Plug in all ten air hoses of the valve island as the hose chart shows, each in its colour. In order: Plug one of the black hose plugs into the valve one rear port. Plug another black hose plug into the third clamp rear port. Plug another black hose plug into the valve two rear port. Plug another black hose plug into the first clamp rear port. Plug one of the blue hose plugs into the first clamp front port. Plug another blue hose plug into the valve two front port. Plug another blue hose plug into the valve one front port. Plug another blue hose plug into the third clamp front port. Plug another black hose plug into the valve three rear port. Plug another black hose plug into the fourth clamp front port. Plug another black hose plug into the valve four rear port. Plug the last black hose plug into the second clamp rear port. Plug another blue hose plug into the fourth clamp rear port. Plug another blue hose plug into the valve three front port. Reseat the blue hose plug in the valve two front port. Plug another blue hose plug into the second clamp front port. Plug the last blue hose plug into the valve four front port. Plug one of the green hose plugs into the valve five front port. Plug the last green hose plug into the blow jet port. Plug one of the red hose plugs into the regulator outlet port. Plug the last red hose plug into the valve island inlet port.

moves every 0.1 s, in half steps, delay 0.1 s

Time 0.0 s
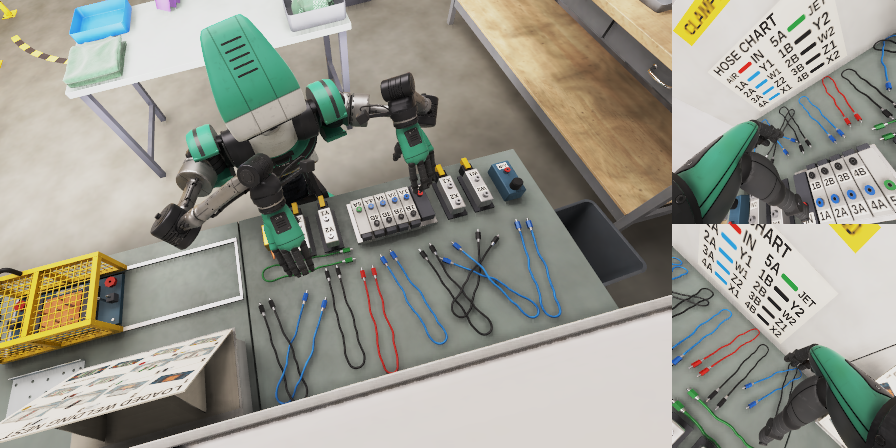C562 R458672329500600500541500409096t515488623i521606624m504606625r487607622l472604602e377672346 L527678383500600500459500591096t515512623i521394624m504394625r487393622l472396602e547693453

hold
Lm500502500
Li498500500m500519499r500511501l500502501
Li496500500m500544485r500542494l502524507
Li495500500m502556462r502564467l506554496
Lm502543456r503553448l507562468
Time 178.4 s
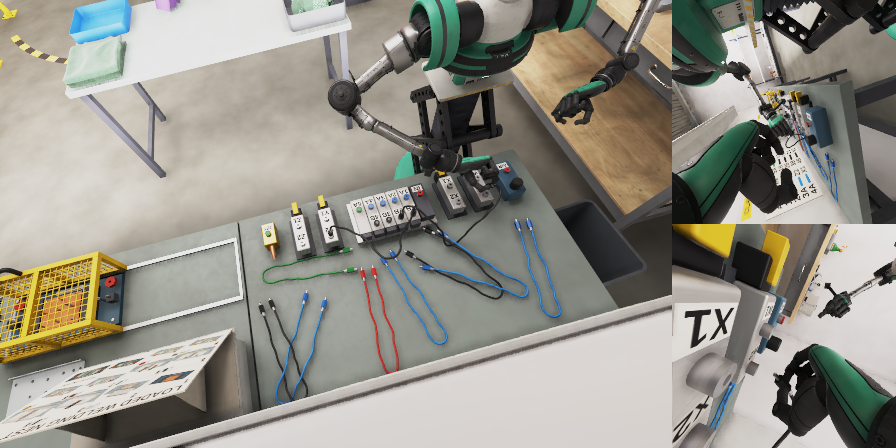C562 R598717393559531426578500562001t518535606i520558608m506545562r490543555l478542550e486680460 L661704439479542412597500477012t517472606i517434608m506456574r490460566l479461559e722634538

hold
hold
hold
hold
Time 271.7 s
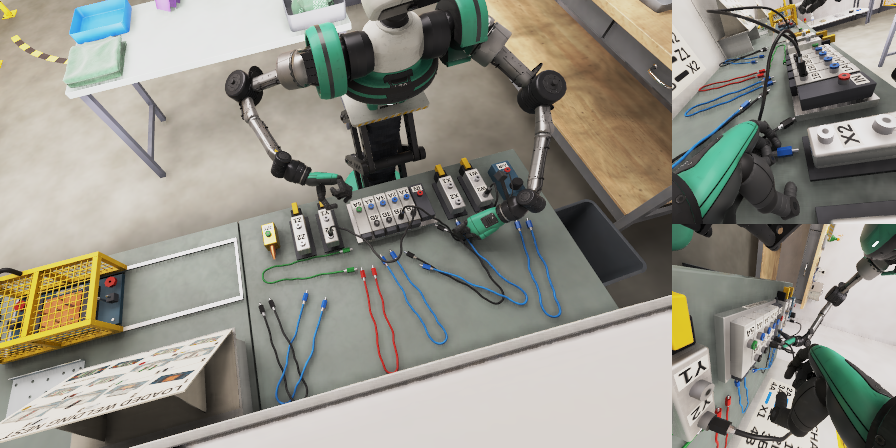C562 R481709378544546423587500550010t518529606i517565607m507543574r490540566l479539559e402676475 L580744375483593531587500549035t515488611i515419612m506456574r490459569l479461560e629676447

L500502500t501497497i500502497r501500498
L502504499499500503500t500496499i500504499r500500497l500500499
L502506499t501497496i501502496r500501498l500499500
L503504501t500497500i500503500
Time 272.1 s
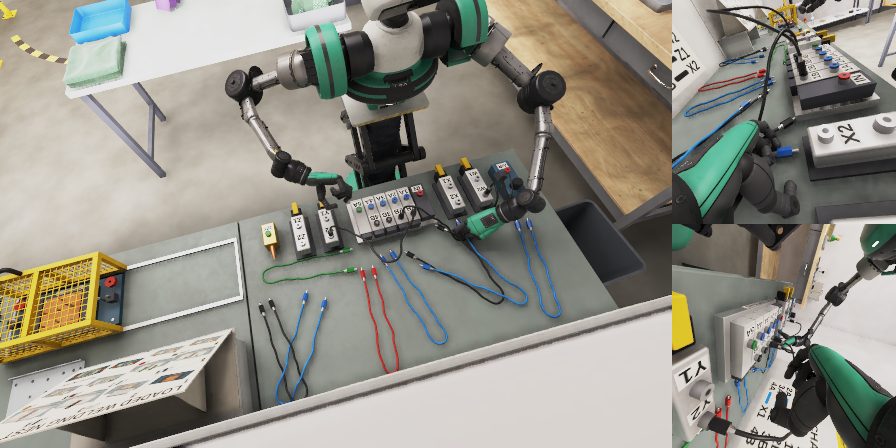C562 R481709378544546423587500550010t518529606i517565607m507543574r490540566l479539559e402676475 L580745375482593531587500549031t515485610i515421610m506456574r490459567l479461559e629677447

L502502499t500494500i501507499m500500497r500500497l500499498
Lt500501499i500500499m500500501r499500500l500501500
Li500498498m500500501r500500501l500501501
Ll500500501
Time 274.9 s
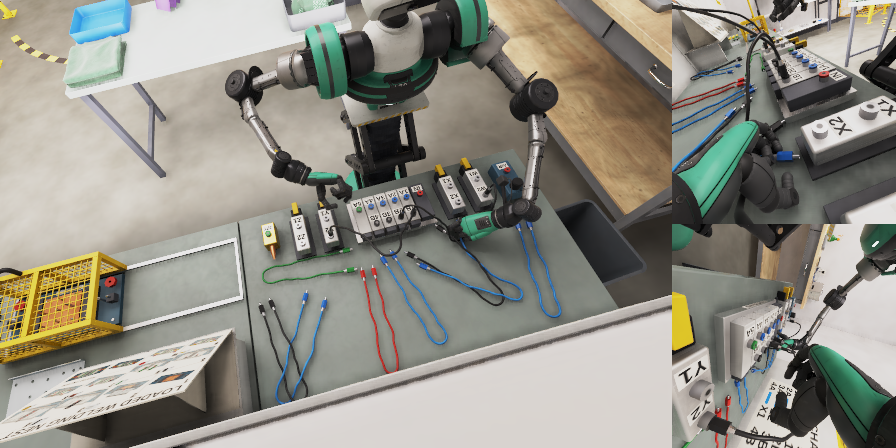C562 R481709378544546423587500550010t518529606i517565607m507543574r490540566l479539559e402676475 L578745376490593534596500529019t517477607i517429608m506457574r490460567l479461560e623677441

Ll501500500
Lt500499500i500502499
Ll501500499
Lr501500500
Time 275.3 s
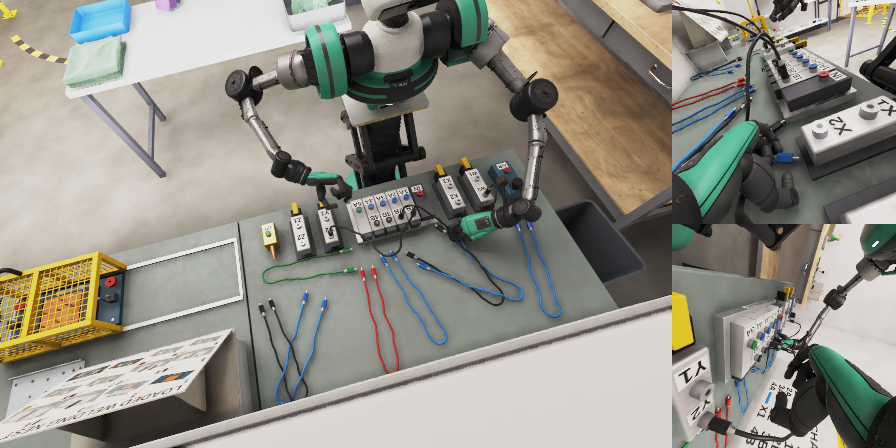C562 R481709378544546423587500550010t518529606i517565607m507543574r490540566l479539559e402676475 L578745376490593534596500529018t517476607i517431608m506457574r490460567l479461560e623677441

hold
L500502500502502499500t500499500
L498502501502510499500i500501500r500500499
L495502503500520500500t501495498i501505498m500500498r499500498l500500499
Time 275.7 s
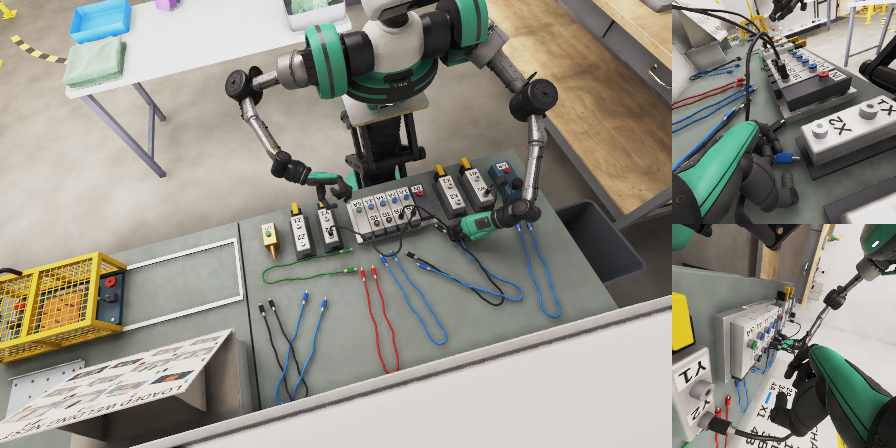C562 R481709378544546423587500550010t518529606i517565607m507543574r490540566l479539559e402676475 L578745376491593535596500526017t517476607i517431607m506457574r491460566l479461560e622677440

L492502506500526500500t501490496i502510496m500500497r499500497l500500497e474494477
L489502505502528499500t501486495i502513495m500500497r500500497
L491500504502526499500t501490497i502509497m500500497r500500497l501500497
L493502505500520500500t500496500i500503500m500500497r500500497l501499497
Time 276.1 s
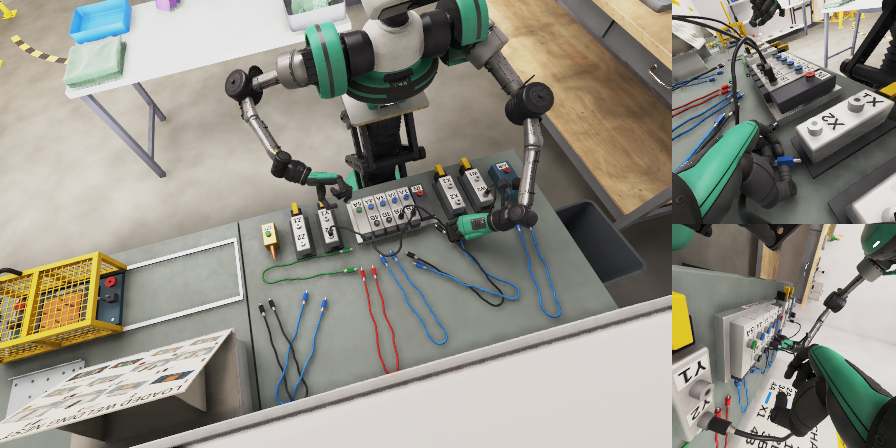C562 R481710378544546423587500550010t518529606i517565607m507543574r490540566l479539559e402676475 L576745377497593536600499509005t518467604i518439605m506457571r490460563l479461557e617676435

L496502505500512500500t500501502i500499502m500500497r500500497
Li499499502m500500497r500500497l500500498
L502500499500498500500i500500501m500500497l500500498
Lt500499500m500499498r500499499l500499499
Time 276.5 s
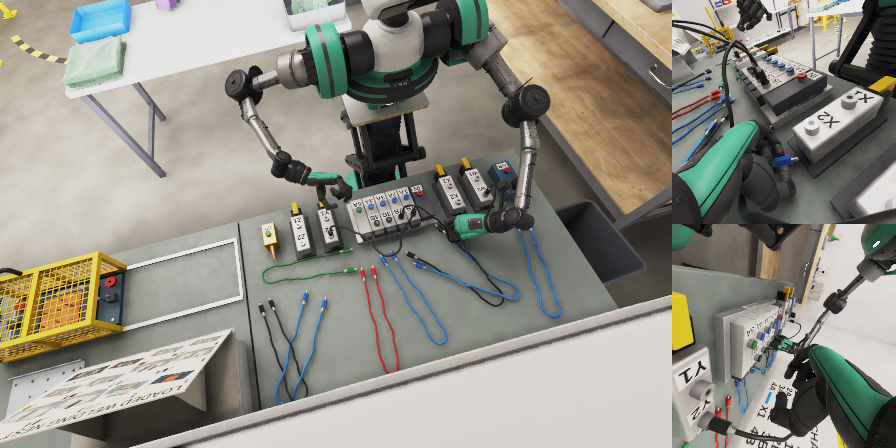C562 R481709378544546423587500550010t518529606i517565607m507543574r490540566l479539559e402676474 L576746377499593536600500504006t517468605i518438607m506456567r490460559l479460554e615677435

Li500502500r500498500l500499500
Lm500500501
Ll500500501
Lt500499500i500502500
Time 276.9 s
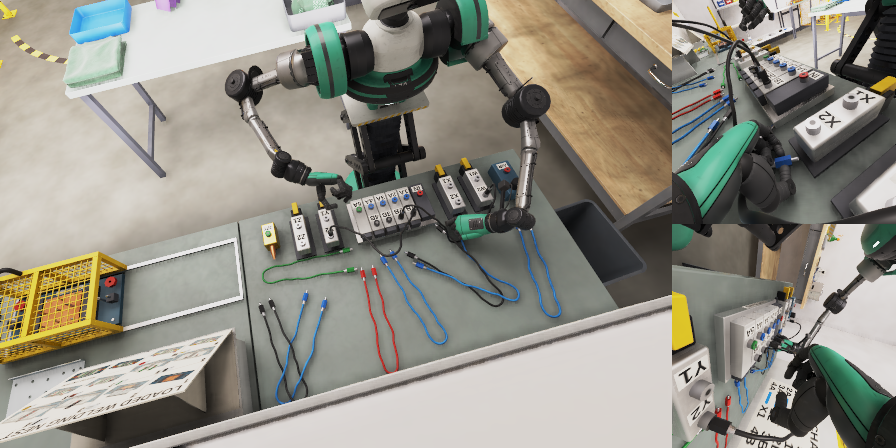C562 R481709378544546423587500550010t518529606i517565607m507543574r490540566l479539559e402676475 L576745377499593536600500505005t517467605i518439607m506456567r490458559l479459554e616676435

Li500501500m500500501r499500501l500500501
Lm500500502r500501502l500500501
Ll500501502
Lm500500503r500501502
Lr500500502l501501502
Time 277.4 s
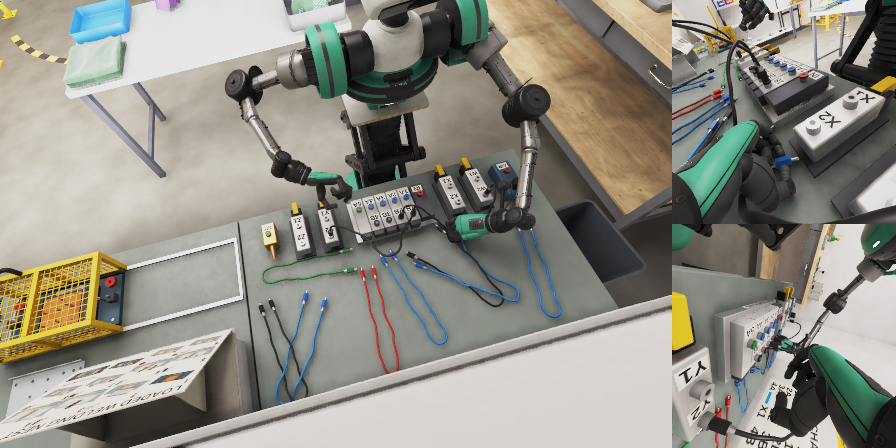C562 R481709378544546423587500550010t518529606i517565607m507543574r490540566l479539559e402676475 L576745377499593536600500505004t517467606i518439607m506456570r490460562l478460556e616676435

Lm500500502
Lt500500501m500500502r500500502
Ll500500501
Lm500500502
Ll500500501
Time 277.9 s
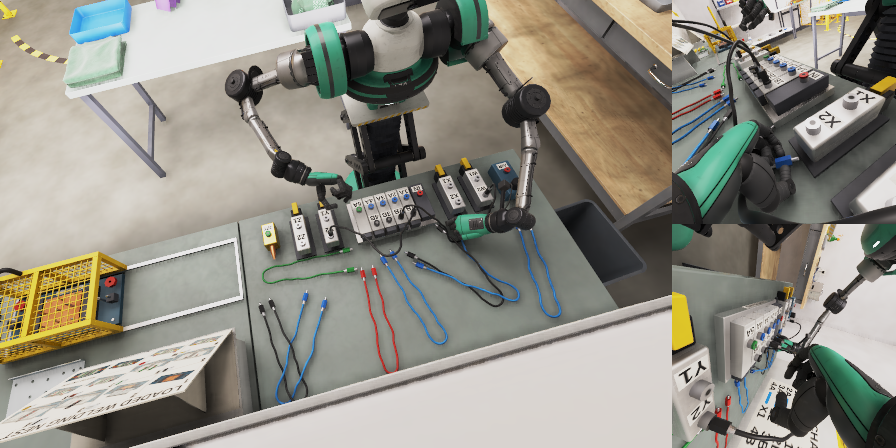C562 R481709378544546423587500550010t518529606i517565607m507543574r490540566l479539559e402676475 L576745377499593536600500505004t517467606i518439607m506457572r490460564l479461557e616676435

Lt500498499i500503500
Lt501495497i501505498m500500498r500500498l500500499
Lt501492496i501507497m500500497r500500497l501500497
Li502507496m500500497
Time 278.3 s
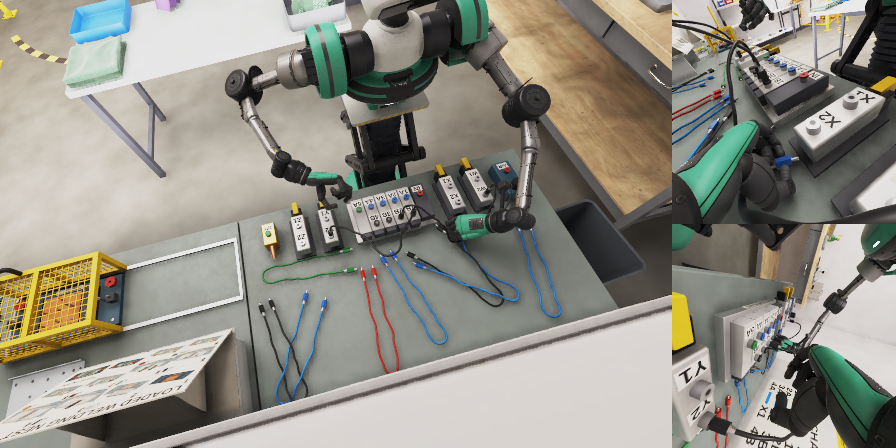C562 R481709378544546423587500550010t518529606i517565607m507543574r490540566l479539559e402676475 L576745377499593536600500505003t518466606i518440607m506457572r490460563l479461557e616676435

Li501507497m500500497r500500497
Lm500500497r500500497l500499498
Lm500500497l500500498
Lt500492497i501507497m500500497r500499497l500499498
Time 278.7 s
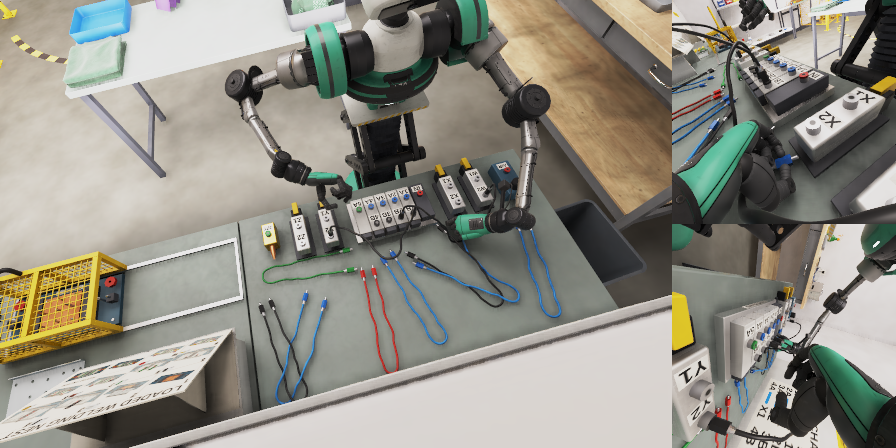C562 R481709378544546423587500550010t518529606i517565607m507543574r490540566l479539559e402676475 L576745377499593536600500505002t518466606i518441607m506457568r490460560l479460554e616676435

Lt500492496i501508496m500500497l500499498
L500498500t501491496
L500494500i502509496m500499498r499499498
L501488497t501491495l500499499
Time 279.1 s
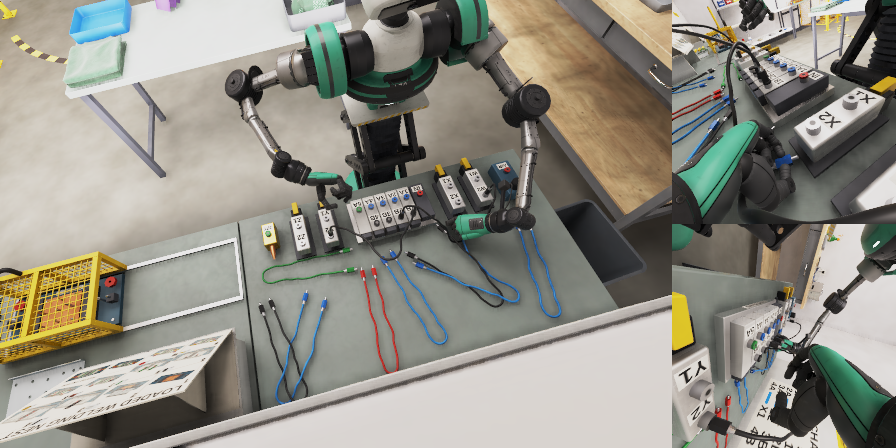C562 R481710378544546423587500550010t518529606i517565607m507543574r490540566l479539559e402676475 L576745377499593536600500505002t518465606i518441607m506457564r490459557l479459552e616676435

L501480494t501490495
L499474491i502510495m500499499r500499499
L495472489t500489494
L494474487i501511494
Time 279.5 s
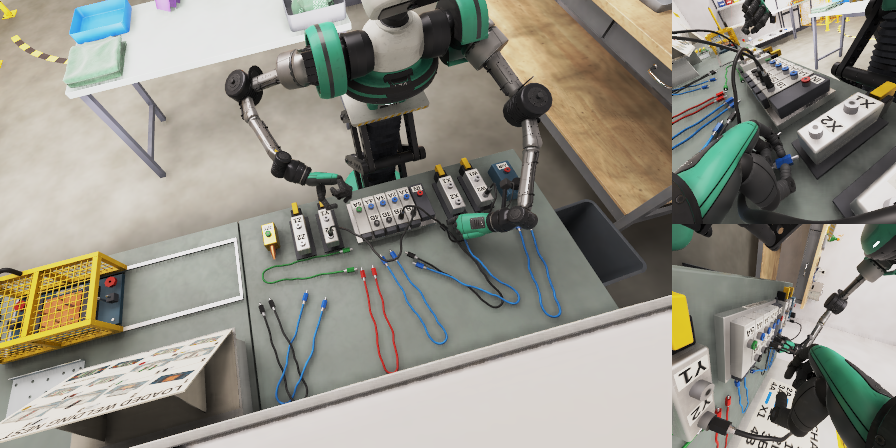C562 R481709378544546423587500550010t518529606i517565607m507543574r490540566l479539559e402676475 L576741375499593535600500505003t518465607i519441608m506455563r490458556l478458551e616675434

L492478489t501488494r500499500
L493482490t501488493
L493488493t501488493i502511494
L494492495
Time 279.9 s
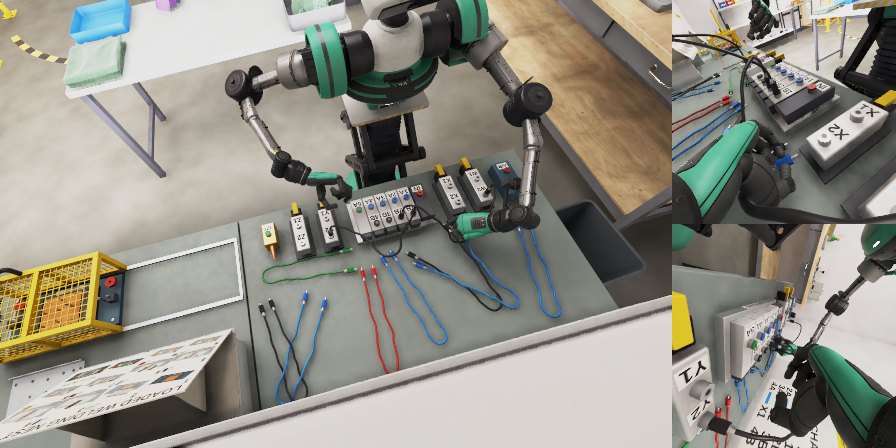C562 R481709378544546423587500550010t518529606i517565607m507543574r490540566l479539559e402676475 L575737373499593536600500505002t518465606i518441608m506455563r490457556l478458551e614673432

Lt501487493i503512493
hold
Li502513493
Lt501486492
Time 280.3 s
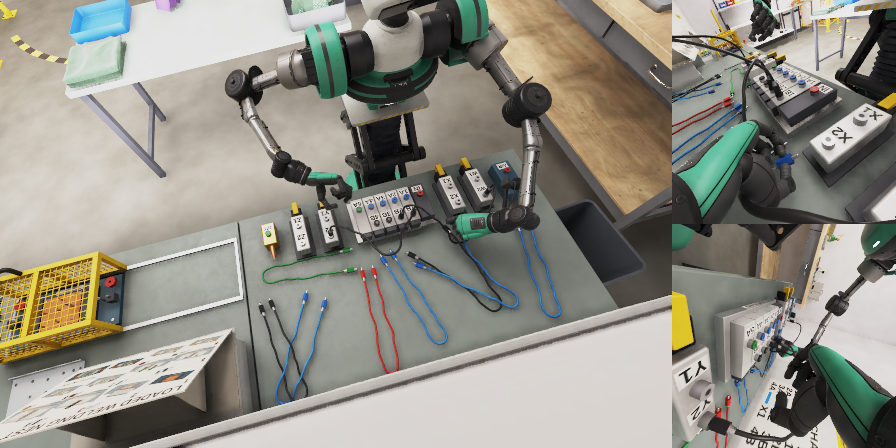C562 R481709378544546423587500550010t518529606i517565607m507543574r490540566l479539559e402676475 L574736373499593535600500505002t518465607i522441608m506455563r490457556l478458551e614673432

Li499513492
Lt501485492i503514492
Lt501485491
Li503515491
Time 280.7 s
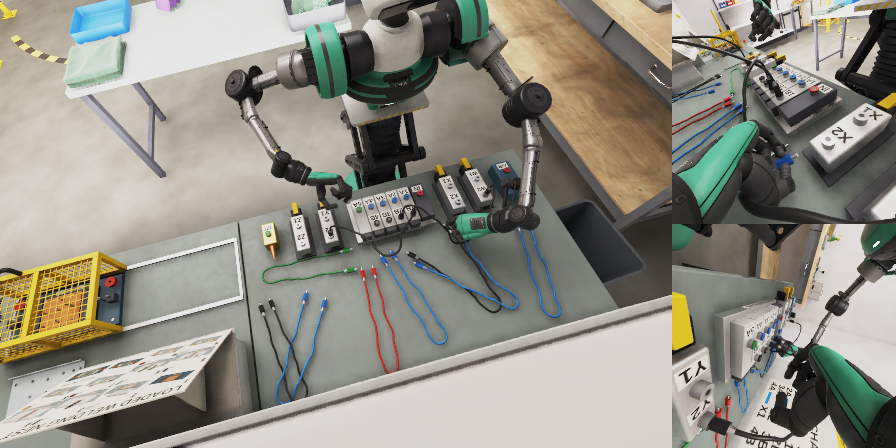C562 R481709378544546423587500550010t518529606i517565607m507543574r490540566l479539559e402676475 L574736373499593535600500505002t518465607i518441608m506455563r490457556l478458551e614673432

L499492498499498496500t501484491
L494484495499494488500
L486472490500490478500t502483490
L481462486499488471500i503516490
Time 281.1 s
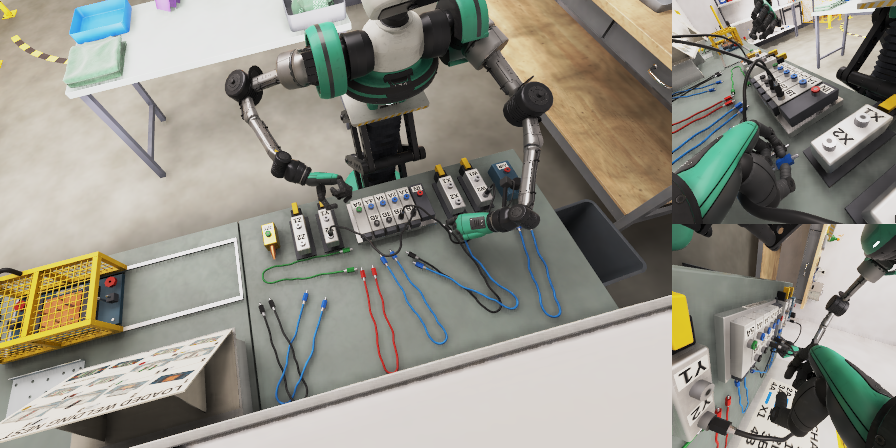C562 R481709378544546423587500550010t518529606i517565607m507543574r490540566l479539559e402676475 L573735372502594535600495508002t518465607i519441608m506455563r490457556l478458551e615671432

L477458484499486467500
L480458485498486465500e492454481
L483464490498486465500
L488468494498484465500
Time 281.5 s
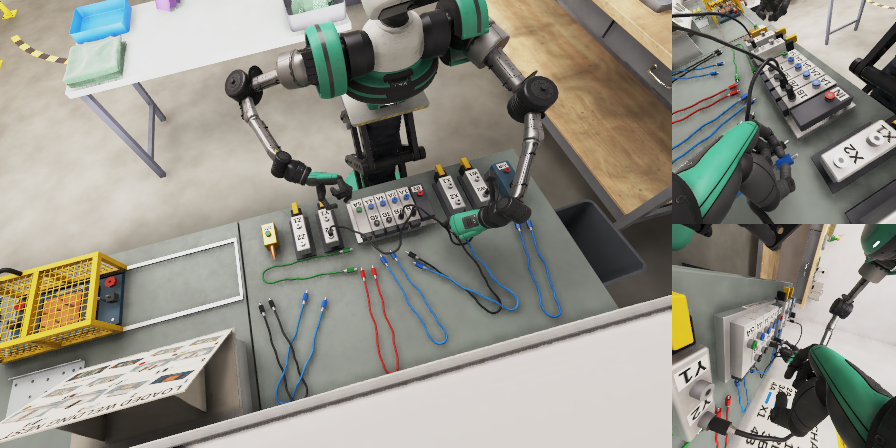C562 R481710378544546423587500550010t518529606i517565607m507543574r490540566l479539559e402676475 L570727369520591536594472517002t518465607i518441608m506455563r490457556l478458551e614663429

L492476498494484467500
L494478499488486469500
L497482502482488471500
L495482503479488470500
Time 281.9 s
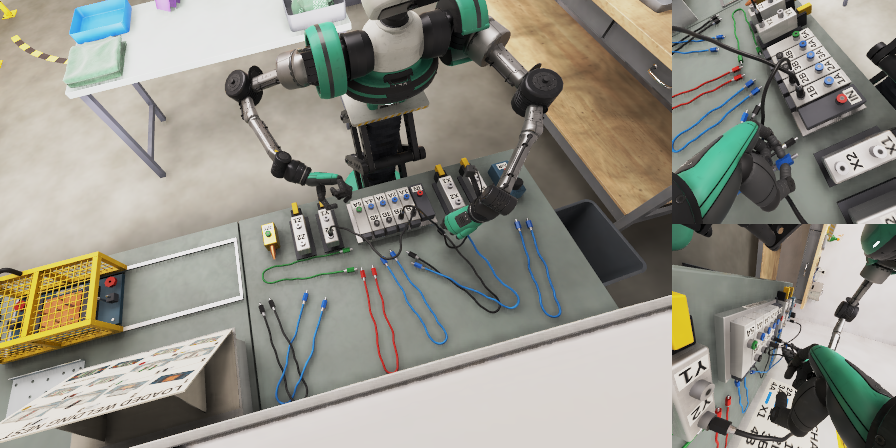C562 R481710378544546423587500550010t518529606i517565607m507543574r490540566l479539559e402676475 L569722368537587534584453529002t518465607i518441608m506455563r490457556l478458551e614657428

L496484505479488470500
L495484503479486470500
L497488502479486470500e494466495
L495488503479488470500
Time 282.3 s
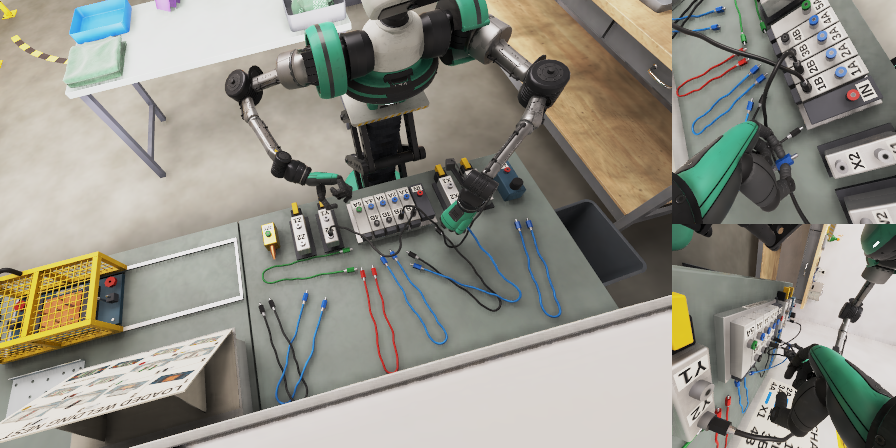C562 R481709378544546423587500550010t518529606i517565607m507543574r490540566l479539559e402676475 L569719369552582526569442543002t518465607i518441608m506455563r490457556l478458551e614651428

L495490503481488469500
L495490503481488469500
L497492502481488469500
L497492502479488470500
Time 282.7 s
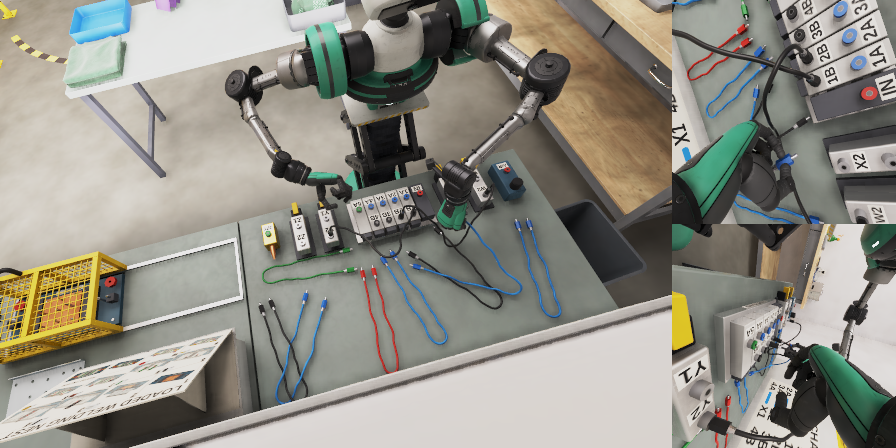C562 R481709378544546423587500550010t518529606i517565607m507543574r490540566l479539559e402676475 L569716369566572521552436557002t518465607i518441608m506455563r490457556l478458551e610646425

L495494503479486470500
L495494503479486470500
L496496505477492474500
L497496507474500479500
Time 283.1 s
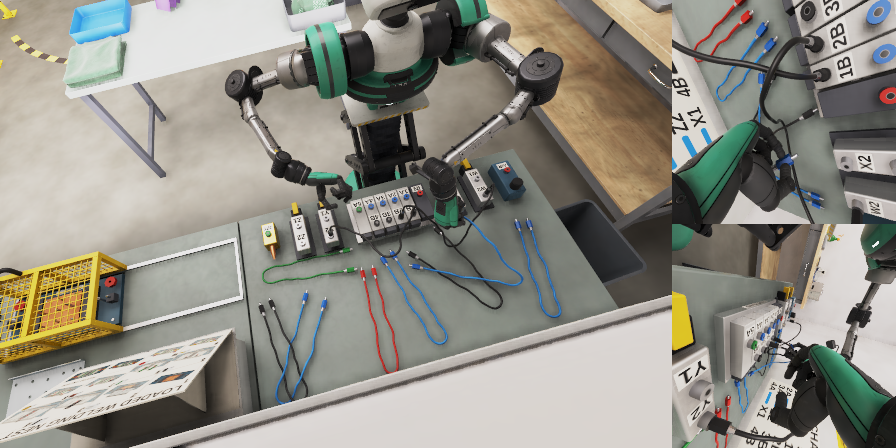C562 R481709378544546423587500550010t518529606i517565607m507543574r490540566l479539559e402676475 L569715369578560518533437570002t518465607i518441608m506455563r490457556l478458551e605643423

L498496511471508483500e498480501
L499496513469514487500
L500496514469516490500
L501494516467516491500
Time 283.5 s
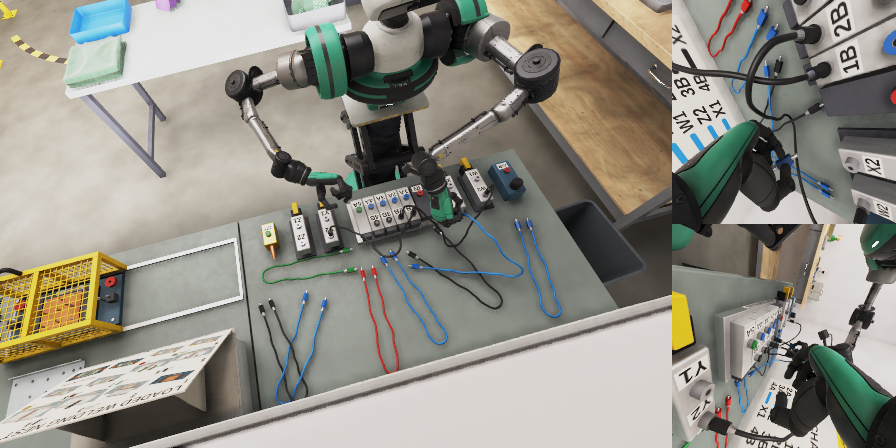C562 R481710378544546423587500550010t518529606i517565607m507543574r490540566l479539559e402676475 L568714371584554502531449580002t518465607i518441608m506455563r490457556l478458551e605640424

L501496519466514490500
L501498519466514490500
L501498519468516488500
L502500520468516488500e494492499
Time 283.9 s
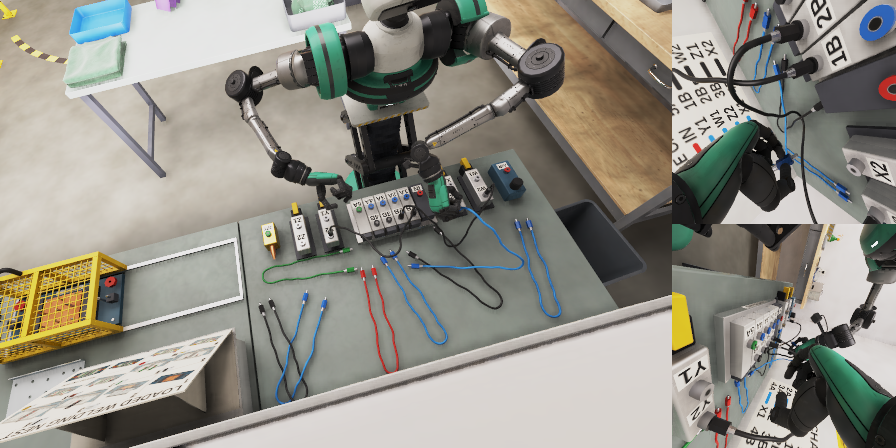C562 R481709378544546423587500550010t518529606i517565607m507543574r490540566l479539559e402676475 L569713374587546481537466586002t518465607i518441608m506455563r490457556l478458551e606639424

L503500522468516488500
L503500522466514490500
L506504523469514490500e502526496
L506502523466516490500
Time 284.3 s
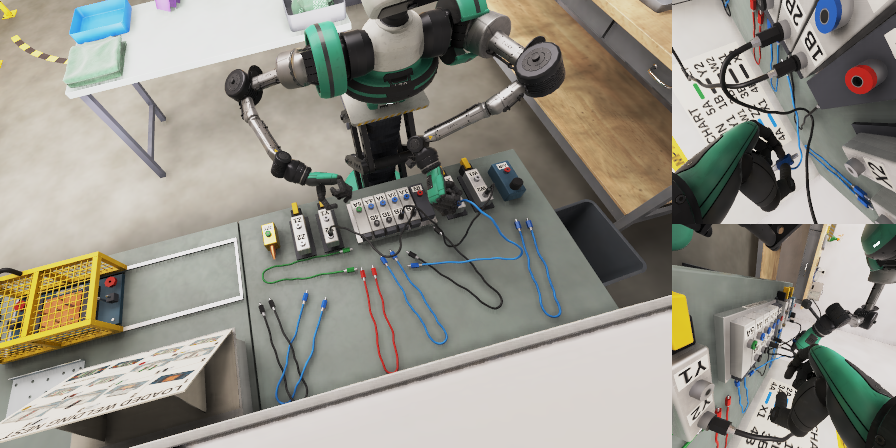C562 R481710378544546423587500550010t518529606i517565607m507543574r490540566l479539559e402676474 L569712377587533462545483588002t518465607i518441608m506455563r490457556l478458551e605639424

L507502524473520492500
L507498524481528496500
L509500528490532500500e531488517
L513502532494536502500e551494528
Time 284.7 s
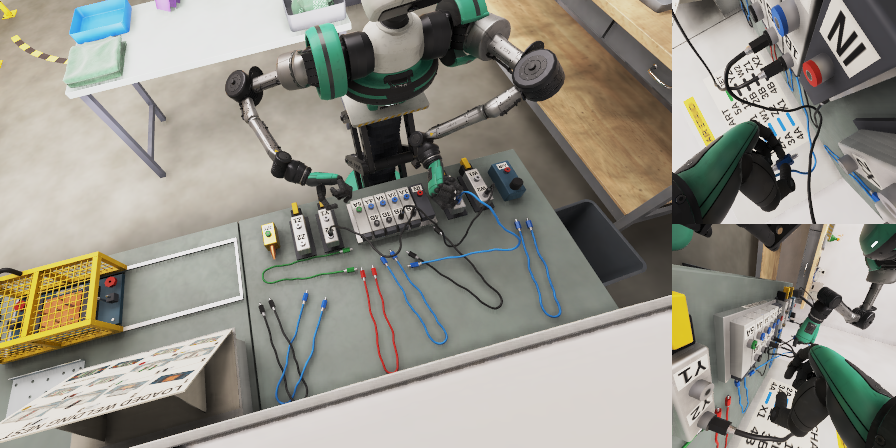C562 R481710378544546423587500550010t518529606i517565607m507543574r490540566l479539559e402676475 L570712381580522444558496581002t518465607i518441608m506455563r490457556l478458551e608640425

L516500533494536502500e556492532
L517504535495538503500e581512551
L518502536495538503500e619544588
L522502538494538502500e641566629
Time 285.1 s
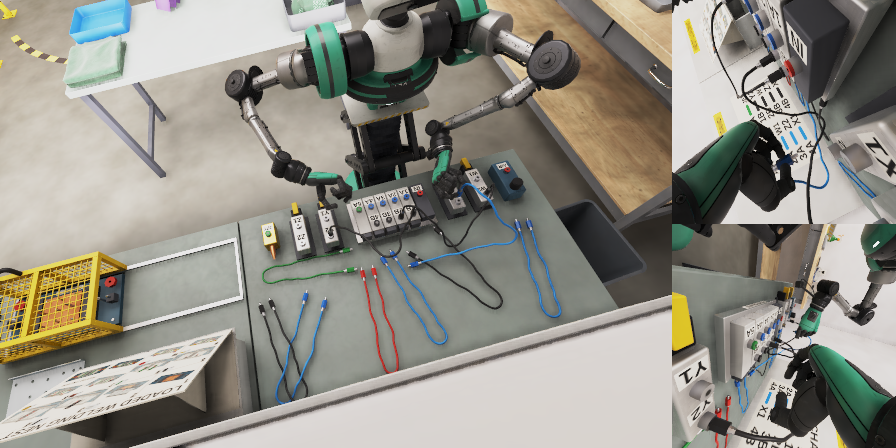C562 R481710378544546423587500550010t518529606i517565607m507543574r490540566l479539559e402676475 L572713387562521425577500564002t518465607i518441608m506455563r490457556l478458551e625643435

L527502539492538503500e632566662
L530498540492538503500e609552685
L536500545494538502500
L545500547497538499500
